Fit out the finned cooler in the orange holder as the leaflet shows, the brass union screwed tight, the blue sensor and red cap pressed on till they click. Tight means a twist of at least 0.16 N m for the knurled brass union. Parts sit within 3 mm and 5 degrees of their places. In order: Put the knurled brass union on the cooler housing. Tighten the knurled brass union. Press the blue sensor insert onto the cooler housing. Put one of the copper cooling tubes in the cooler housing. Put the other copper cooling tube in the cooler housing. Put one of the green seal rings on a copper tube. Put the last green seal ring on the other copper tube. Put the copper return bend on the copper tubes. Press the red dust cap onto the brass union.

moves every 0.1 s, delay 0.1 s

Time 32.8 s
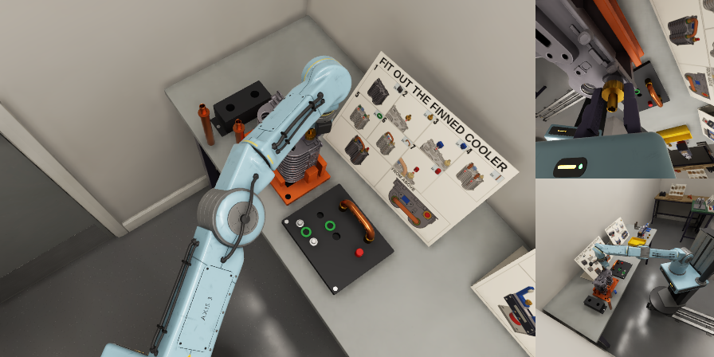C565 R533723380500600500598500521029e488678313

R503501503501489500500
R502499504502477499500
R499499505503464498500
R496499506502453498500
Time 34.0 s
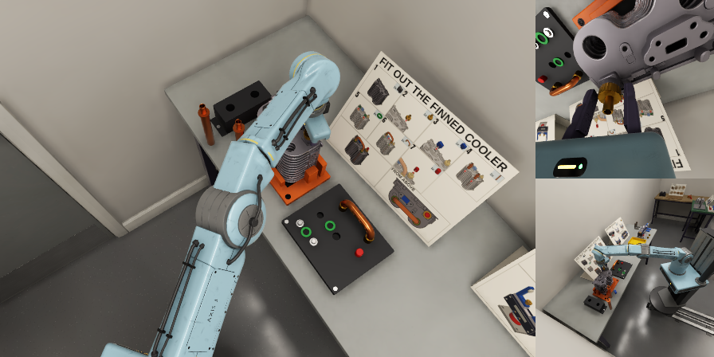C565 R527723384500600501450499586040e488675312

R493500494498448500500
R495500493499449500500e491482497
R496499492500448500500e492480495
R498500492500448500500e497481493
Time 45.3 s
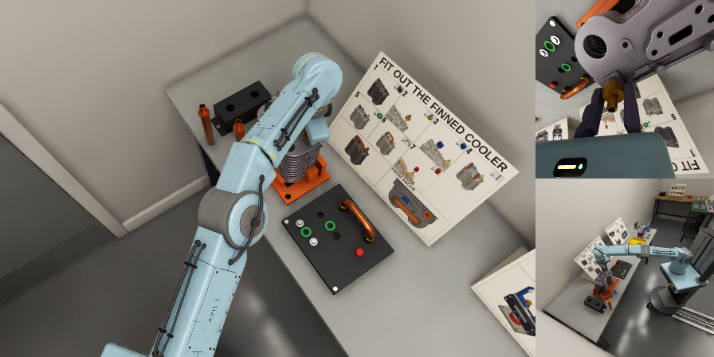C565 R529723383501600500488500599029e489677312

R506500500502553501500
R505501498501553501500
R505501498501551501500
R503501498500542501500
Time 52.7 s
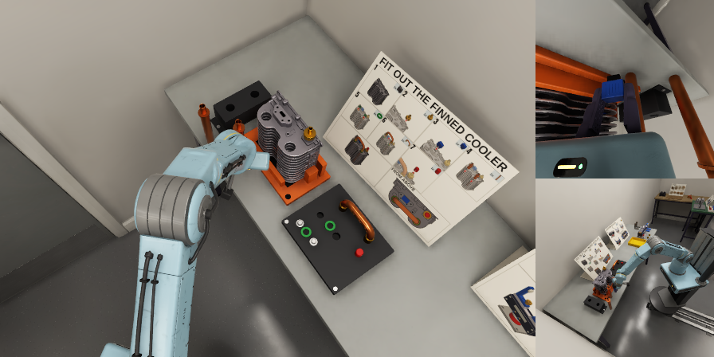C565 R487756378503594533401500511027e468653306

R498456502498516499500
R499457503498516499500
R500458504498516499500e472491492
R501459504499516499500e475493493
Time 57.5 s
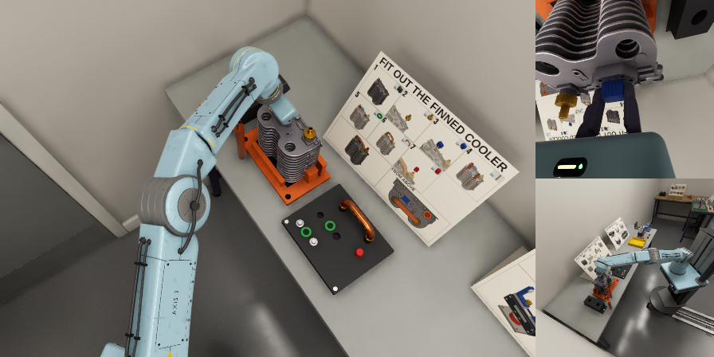C565 R513722399530593519445500584027e464669315

R499497502500500500509
R499494502
R499491501
R498483500499498499500
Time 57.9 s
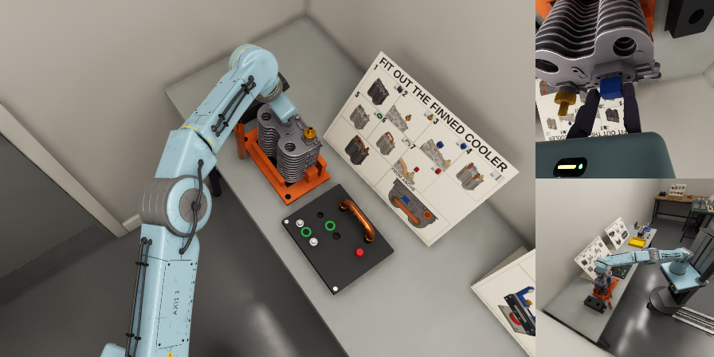C565 R512720399530593519445500584036e465670315

R496479500498493498500
R488486500494480495500
R481497501489468491493
R476503501486463489500
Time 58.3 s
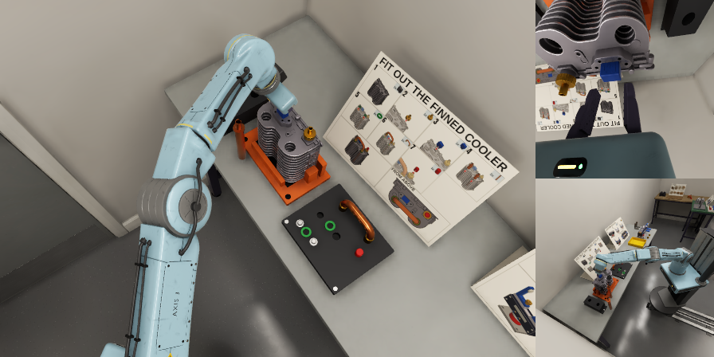C565 R510713399531593520434506575036e464667314

R475503501485462489500
R476503500485461489500
R475504501485461490500
R476504500484462490500
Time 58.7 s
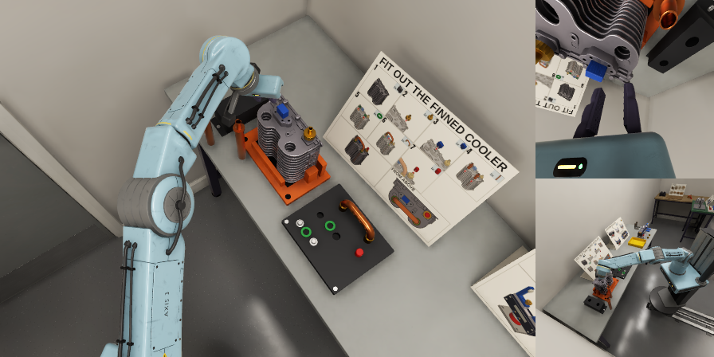C565 R498715400535592518407533516029e456664312

R476503500484462490500
R476503500484462490500
R475503501483462490500
R475503501483462490500
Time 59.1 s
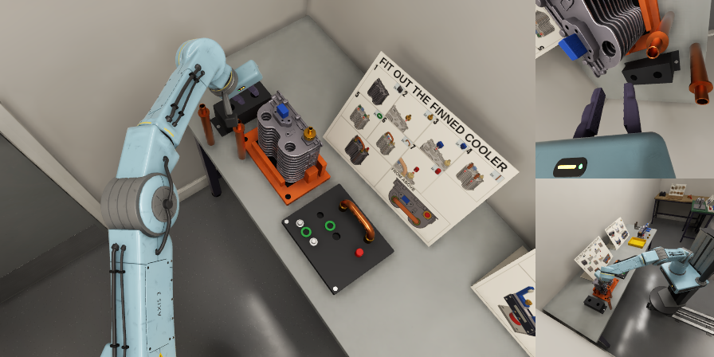C565 R489716400539591517418542462029e452662312

R476504501483462490500
R476503500482463490500
R476503500482464490500
R476504501481463490500
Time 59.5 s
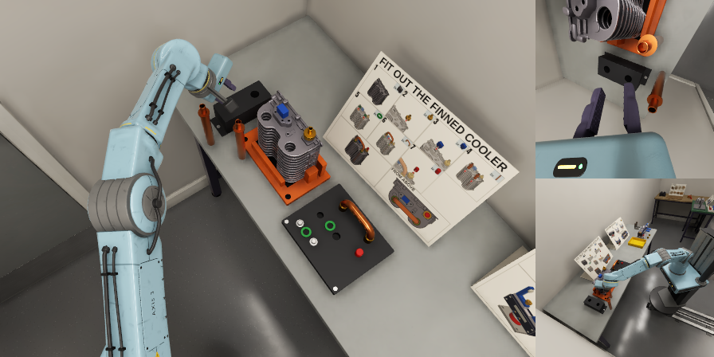C565 R478717400543589517460535415029e447662311

R476504501481463491500
R478504501482467492500
R482504500485472493500
R488506500490482495500
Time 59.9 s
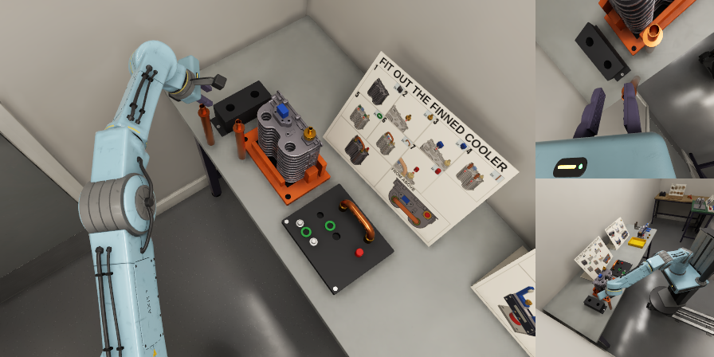C565 R468719400546587516515510402029e443664312

R495506500496492498500
hold
R500501500500500500500
hold
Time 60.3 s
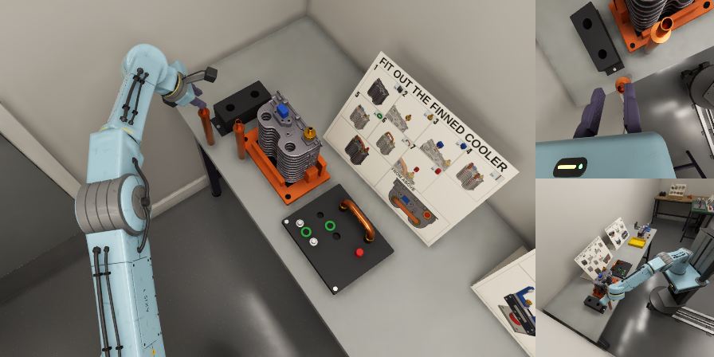C565 R465721400547587516532500405029e441665312

hold
R500505499
R499510498e495500498
R498516499e493504500
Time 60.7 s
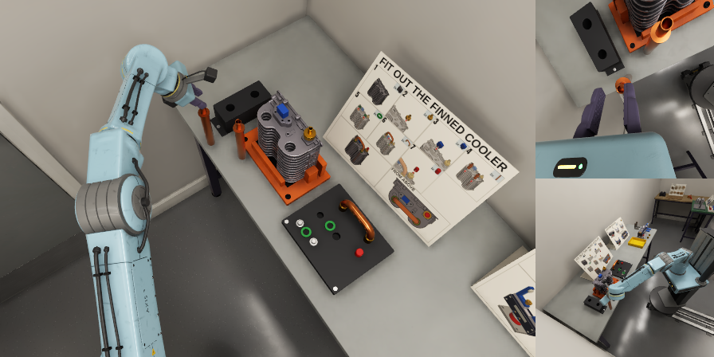C565 R465722400548587516531500405029e441665312

R499518500
R499517501
R500511501500500500492
R499505501
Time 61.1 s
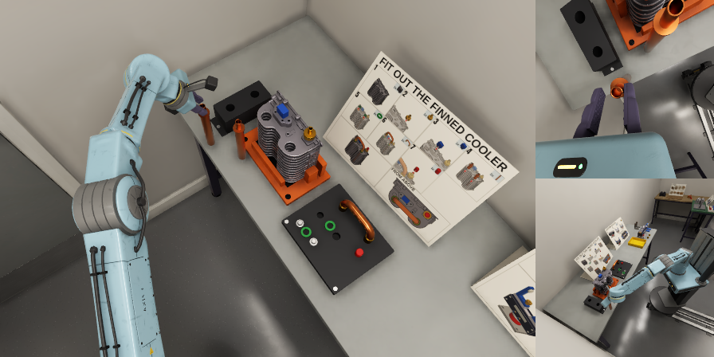C565 R465729400548587516531500405029e439668313

R500502501
hold
hold
R500500500500500500479
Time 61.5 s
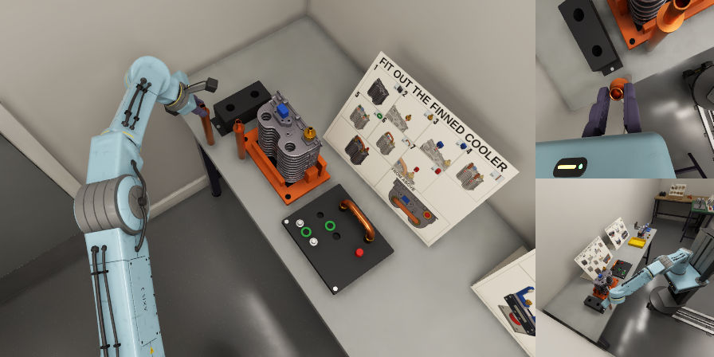C565 R464730401548587516531500405021e439669313

hold
hold
hold
hold
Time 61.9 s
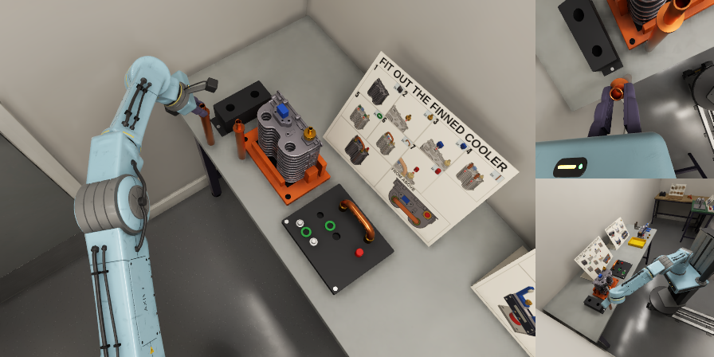C565 R464730401548587516531500405015e439669313

hold
R500495500
R501488500
R506476499501500500500
R511466499
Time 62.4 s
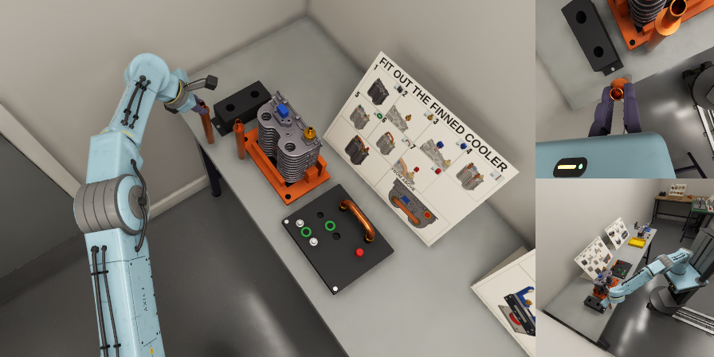C565 R465727401548587516531500405015e440668313

R518458499502500501500
R523455499
R526452498502500501500
R526453498502499501500
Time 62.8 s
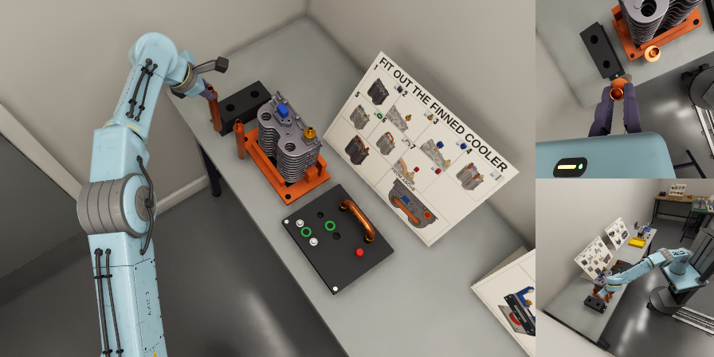C565 R473709400547587518532503405015e444660310

R527456498
R529459497501498500500
R532464496500497500500
R535469494499495499500
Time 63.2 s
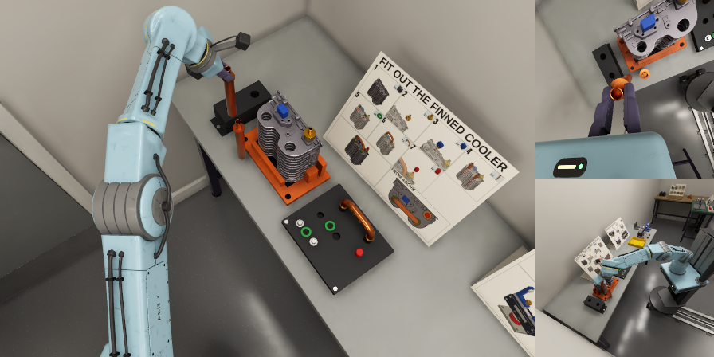C565 R485690399545587521534505406015e453655308

R540477494498493499500
R540483493498492498500
R531492494498493498500
R519500496499495499500
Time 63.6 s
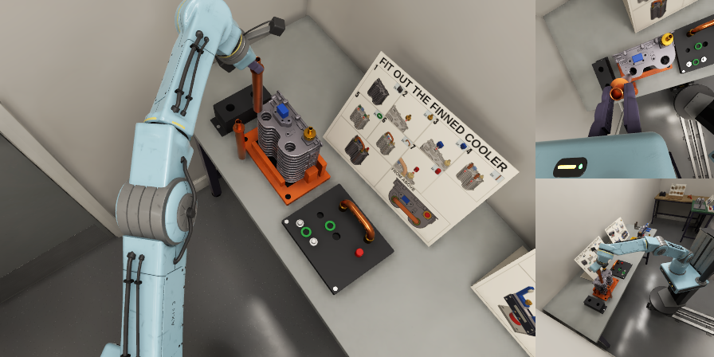C565 R502681396545586523543501410015e463651306

R509502498
hold
hold
hold
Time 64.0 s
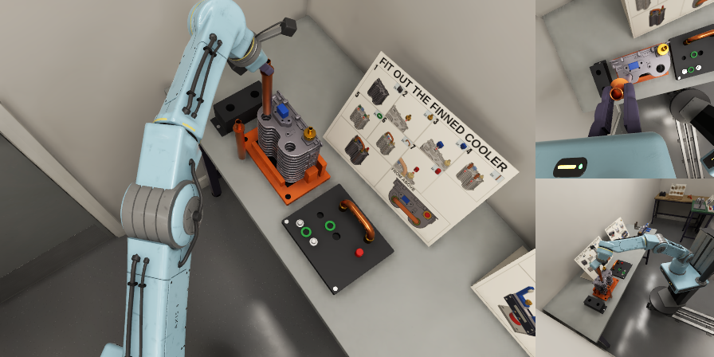C565 R505682395544586523546500411015e465649304

R500503500
R500506500500500501500
R499508500
R499508499500500501500
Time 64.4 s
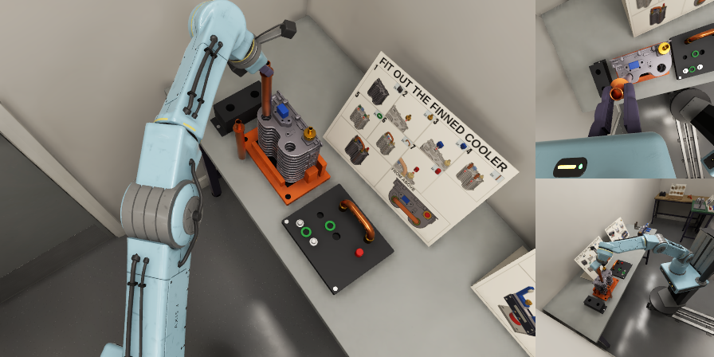C565 R505684395544587523546501411015e465649304

R499508500
R500507500
R500507500
R500505500
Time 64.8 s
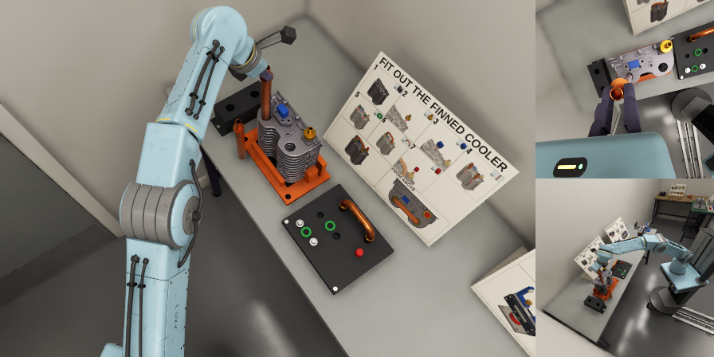C565 R505687395543587523546501411015e465649304

R500503500
hold
hold
hold
R500508500
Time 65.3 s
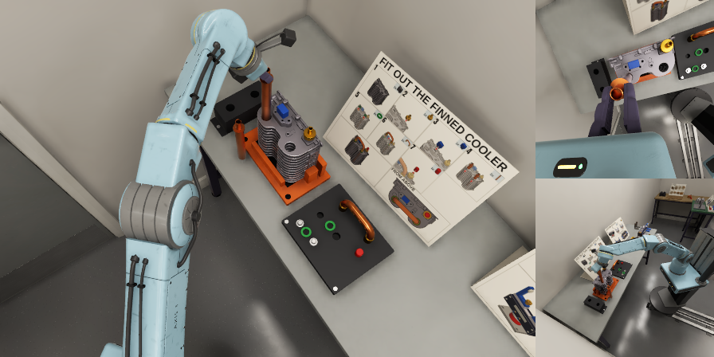C565 R505688395543587523546501411015e465649304

R499518500
R499530500
R499538500
R500542500
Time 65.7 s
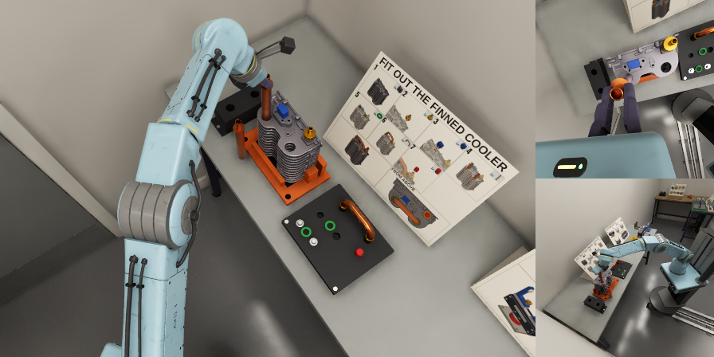C565 R505696395543587523546501411015e464649304

R500541500
R500541499
R500539499
R500532500
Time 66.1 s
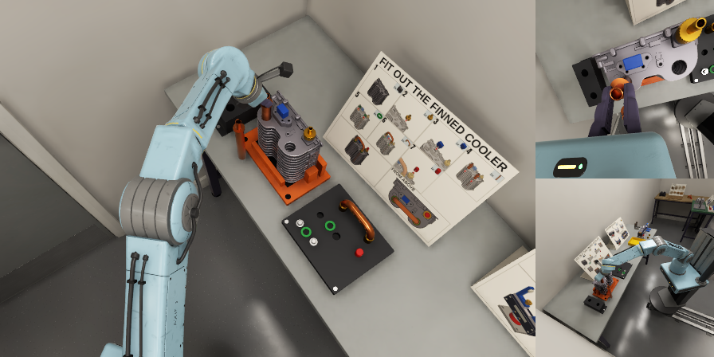C565 R505714395543587523546501411015e464652306

R499524500e496510506
R500514499
R500506500
hold
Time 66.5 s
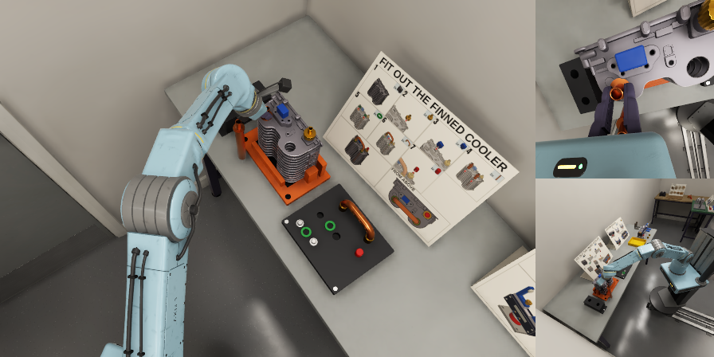C565 R505725395543587523546501411015e463656308

R500500500
hold
hold
R500500498499500500510
R501500497499500500508
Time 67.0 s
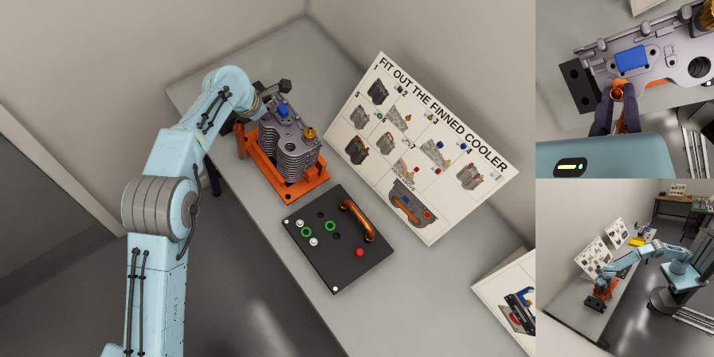C565 R505726395543587523546501411015e463656308

R501495498
R501490499
R499483499500501502500
R497480499500503503500
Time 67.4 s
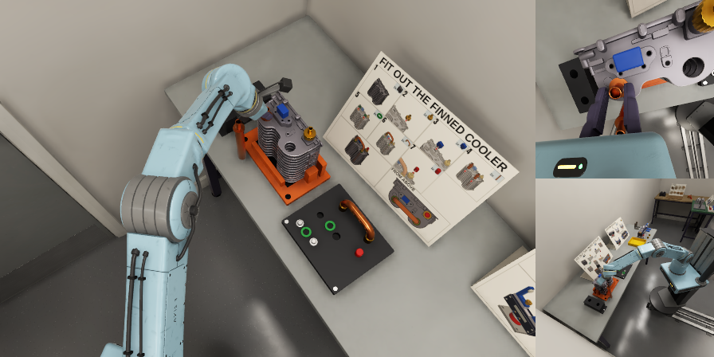C565 R505723394543587523546500411023e463654307

R492486498500506507500
R488497497500509510506
R487502496499511512500
R485503495498511512500
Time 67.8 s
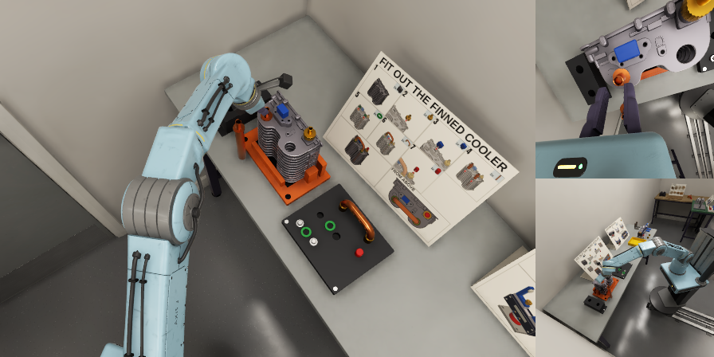C565 R502718393536591520538505408024e464653306

R485502495498511512500
R485502496498512511500
R486502496497512511500
R486503495497512511500
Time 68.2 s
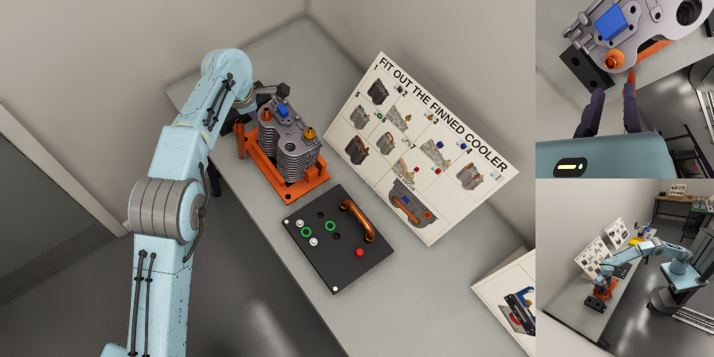C565 R496719391523597512521507402029e466655307

R486502495496512511500
R485502496496512511500
R486503497496511509500
R489504496496509508500
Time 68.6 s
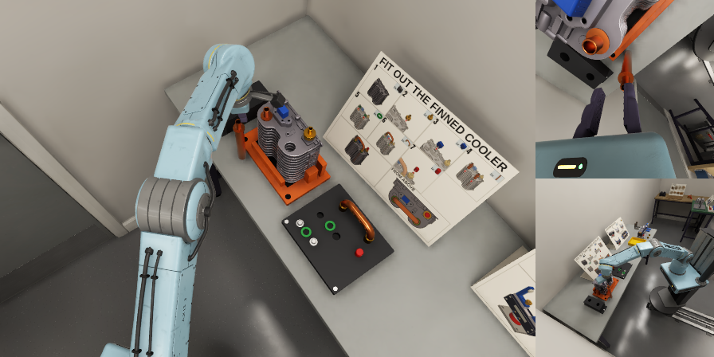C565 R489720389508600504502504400029e468658309

R493505497497506505500
R498506499499503502500
hold
hold
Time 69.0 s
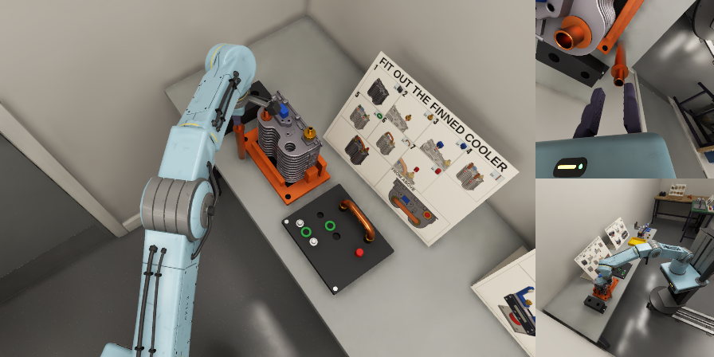C565 R486722388500600500492500400029e468660310

R500500500
hold
R500501500
R500504500
R500509499
R500514500
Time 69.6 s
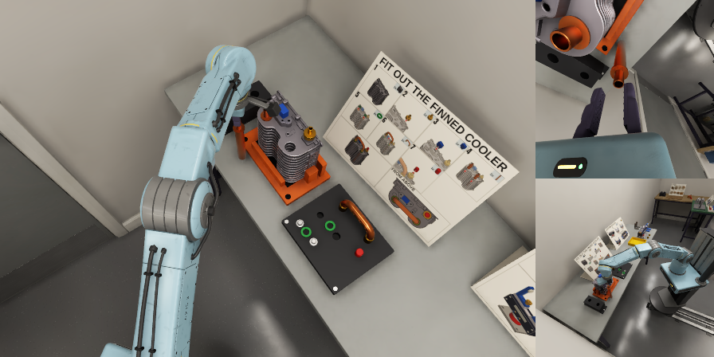C565 R486723388500600500492500400029e469660310

R500518500
R500516501
R500510501500500500492
R500505501
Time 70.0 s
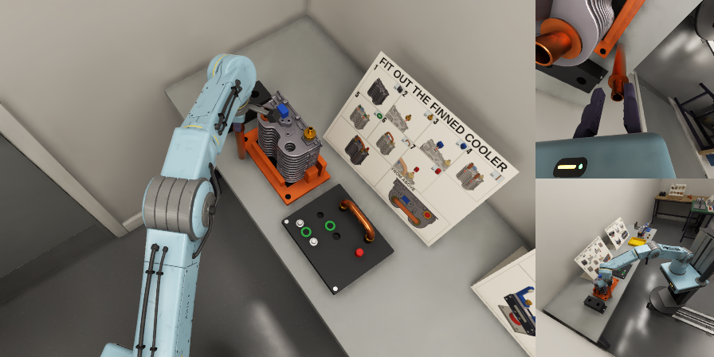C565 R486730388500600500492500400029e469662311

hold
hold
R500500500500500500479
hold
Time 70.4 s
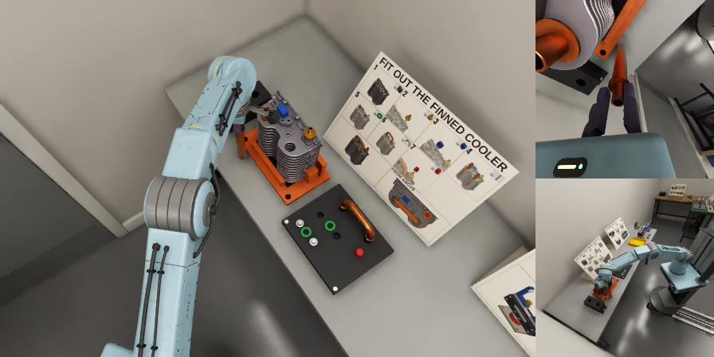C565 R486731389500600500492500400019e469663311

hold
hold
hold
hold
R500495500
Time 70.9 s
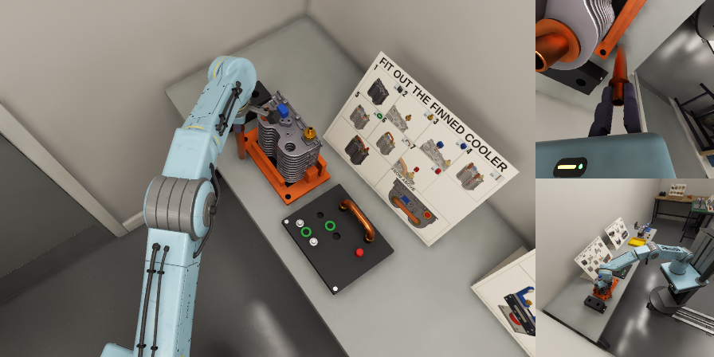C565 R486731389500600500492500400015e469663311

R500489499
R502479497501504500500
R504471494501509500500
R506467489500513500500
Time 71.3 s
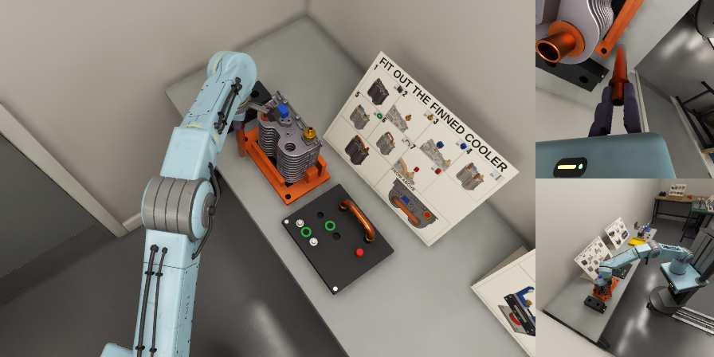C565 R487725388500600500488500401015e469660310

R508466486499516500500
R509466486500518500500
R509466486500519499500e495479488
R509467485500518499500e495481488
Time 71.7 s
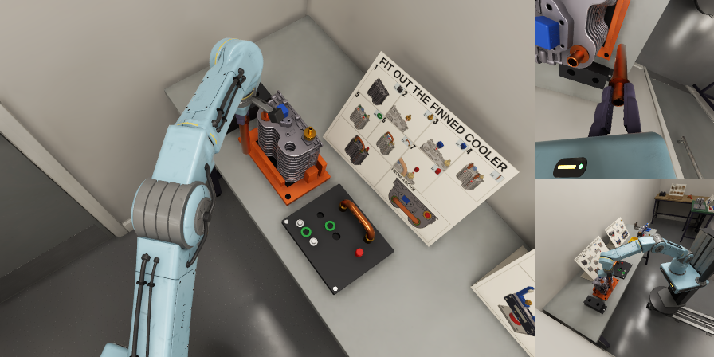C565 R490710382500600500464500407015e469651305

R508466486500518500500e497483488
R509467486500518500500
R509467487500518500500
R512470488500518500500
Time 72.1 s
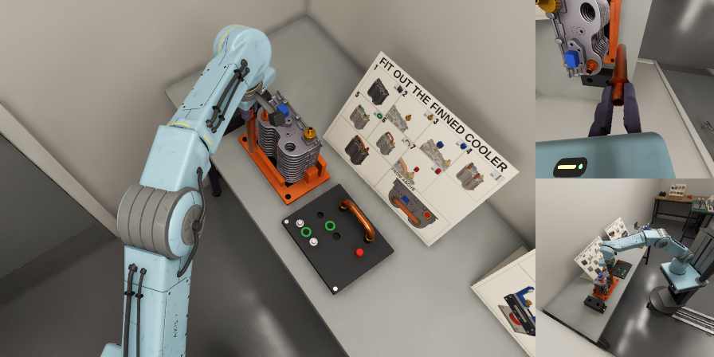C565 R494696376501600500439501420015e467643299

R517473490500518500500
R523478494500518500500
R527482498500518500500
R533487502500518500500
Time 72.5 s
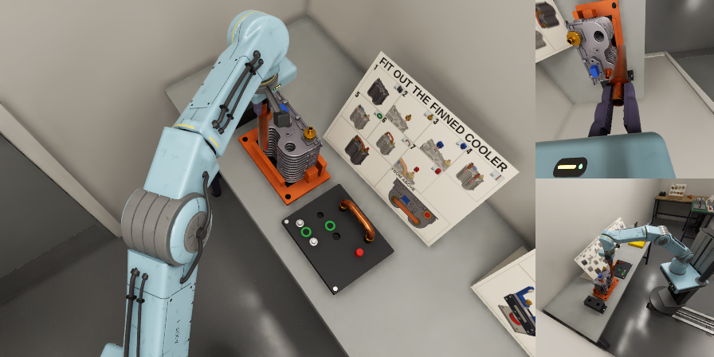C565 R502685372500600500420501440015e470640297

R536492504500517500500
R529499504499513500500
R518503503500508501500
R508503502
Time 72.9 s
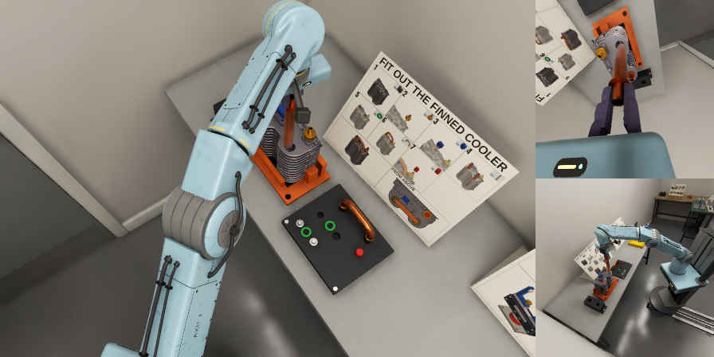C565 R515682373500600500409500460015e481650301

R503501501500501500500
hold
R499500500
hold
